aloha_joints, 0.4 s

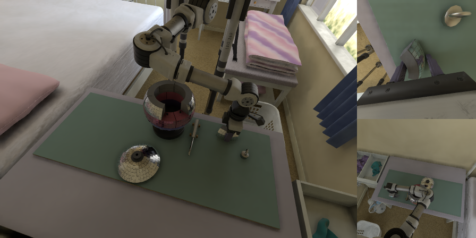R joints 25 83 -104 114 -102 80 -2, 603 234 28, 0 0 -100, 100 5 0, 51. Torso joints 653. Base. Camera 1069 97 604, -64 -12 -76, -26 96 7
[0.436, 1.456, -1.822, 1.998, -1.782, 1.395, -0.028, 0.47, 0.653, 0.000, 0.000, 0.000]

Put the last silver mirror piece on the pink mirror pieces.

[0.436, 1.456, -1.822, 1.998, -1.782, 1.395, -0.028, 0.41, 0.653, 0.000, 0.000, 0.000]
